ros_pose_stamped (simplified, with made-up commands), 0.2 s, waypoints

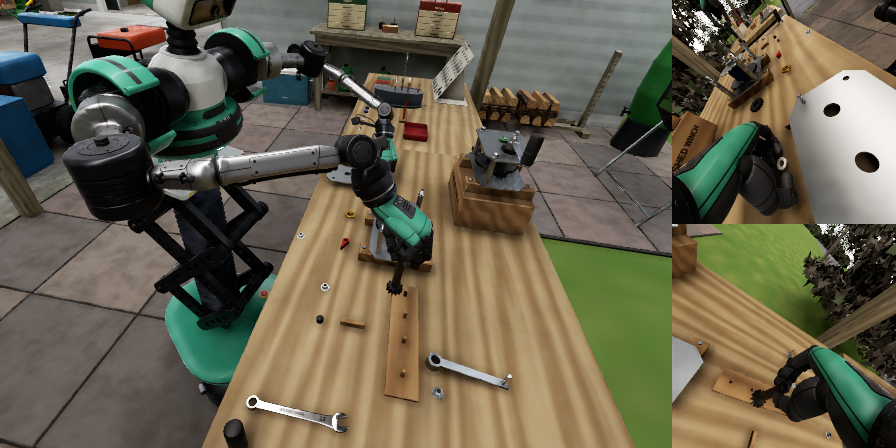R 640 -220 1023, 0 0 -100, 100 0 0, 7, tips 16 35 124, 24 57 125, 7 58 125, -10 43 56, -22 41 51. L 466 335 845, 0 0 -100, -34 94 0, 15, tips 17 -26 106, 17 -68 107, 6 -44 74, -10 -40 66, -21 -39 59. Base. Camera 662 -687 1447, -24 74 -62, 93 35 5
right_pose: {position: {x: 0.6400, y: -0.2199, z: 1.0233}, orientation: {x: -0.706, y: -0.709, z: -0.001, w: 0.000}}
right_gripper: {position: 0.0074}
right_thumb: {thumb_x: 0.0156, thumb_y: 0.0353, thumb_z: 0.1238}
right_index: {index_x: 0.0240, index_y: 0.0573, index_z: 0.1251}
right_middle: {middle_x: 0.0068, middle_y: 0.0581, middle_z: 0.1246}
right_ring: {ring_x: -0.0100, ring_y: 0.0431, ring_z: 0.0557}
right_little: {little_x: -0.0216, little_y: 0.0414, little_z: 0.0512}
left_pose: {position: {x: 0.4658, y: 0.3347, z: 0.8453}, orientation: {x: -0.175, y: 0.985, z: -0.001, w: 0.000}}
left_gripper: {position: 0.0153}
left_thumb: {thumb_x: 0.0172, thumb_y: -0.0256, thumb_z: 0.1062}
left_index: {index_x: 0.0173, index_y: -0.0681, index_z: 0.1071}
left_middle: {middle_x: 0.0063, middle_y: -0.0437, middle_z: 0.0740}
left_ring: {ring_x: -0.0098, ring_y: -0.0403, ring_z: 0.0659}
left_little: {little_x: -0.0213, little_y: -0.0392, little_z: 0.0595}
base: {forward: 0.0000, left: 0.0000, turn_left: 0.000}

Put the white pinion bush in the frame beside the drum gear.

right_pose: {position: {x: 0.6402, y: -0.2196, z: 1.0238}, orientation: {x: -0.705, y: -0.709, z: -0.001, w: 0.001}}
right_gripper: {position: 0.0000}
right_thumb: {thumb_x: 0.0183, thumb_y: 0.0475, thumb_z: 0.1197}
right_index: {index_x: 0.0223, index_y: 0.0478, index_z: 0.1215}
right_middle: {middle_x: 0.0066, middle_y: 0.0547, middle_z: 0.1230}
right_ring: {ring_x: -0.0103, ring_y: 0.0426, ring_z: 0.0558}
right_little: {little_x: -0.0211, little_y: 0.0411, little_z: 0.0514}
left_pose: {position: {x: 0.4656, y: 0.3354, z: 0.8435}, orientation: {x: -0.174, y: 0.985, z: 0.000, w: 0.000}}
left_gripper: {position: 0.0090}
left_thumb: {thumb_x: 0.0172, thumb_y: -0.0306, thumb_z: 0.1062}
left_index: {index_x: 0.0173, index_y: -0.0641, index_z: 0.1081}
left_middle: {middle_x: 0.0063, middle_y: -0.0438, middle_z: 0.0744}
left_ring: {ring_x: -0.0098, ring_y: -0.0403, ring_z: 0.0664}
left_little: {little_x: -0.0212, little_y: -0.0392, little_z: 0.0592}
base: {forward: 0.0001, left: 0.0000, turn_left: 0.000}
